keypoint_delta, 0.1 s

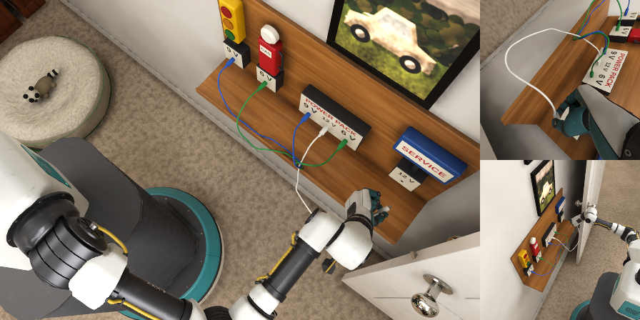R 269 1005 199, 81 58 12, -38 35 85, 1, tips 16 35 125, 16 58 126, 7 45 63, -10 43 56, -22 42 51. Base. Camera 1105, -7 95 32, 100 7 0

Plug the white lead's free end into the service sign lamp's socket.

R509491503494505524492504512t501513496i502486495m500500500r500499501l500500500 B500500500
